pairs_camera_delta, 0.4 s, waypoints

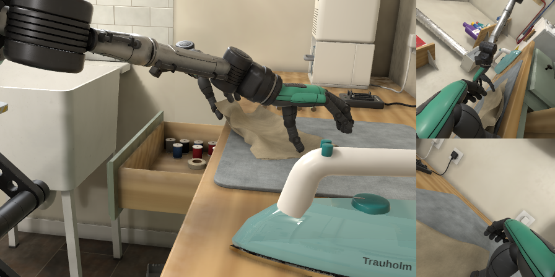R 213 -6 875, 42 84 35, 89 -45 1, 73, tips 15 3 125, 21 91 126, 4 91 125, -12 91 122, -27 92 108. L 40 -76 1054, 42 88 -22, -28 36 89, 81, tips 15 1 124, 21 -95 125, 4 -95 125, -12 -95 121, -28 -96 107. Camera 471, 3 -95 -31

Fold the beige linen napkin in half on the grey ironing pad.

R: position x=+0 y=+2 z=+1 rotation rx=+0.0 ry=+0.0 rz=-0.2 grip=+3 thumb thumb_x=+0 thumb_y=-3 thumb_z=+0 index index_x=+0 index_y=+0 index_z=+0 middle middle_x=+0 middle_y=+0 middle_z=+0 ring ring_x=+0 ring_y=+0 ring_z=+0 little little_x=+0 little_y=+1 little_z=+0 | L: position x=+0 y=-8 z=+5 rotation rx=-8.8 ry=-0.4 rz=-1.7 grip=+1 thumb thumb_x=+0 thumb_y=+0 thumb_z=+0 index index_x=+0 index_y=+0 index_z=+0 middle middle_x=+0 middle_y=-1 middle_z=+0 ring ring_x=+0 ring_y=+0 ring_z=+0 little little_x=+0 little_y=+0 little_z=+0
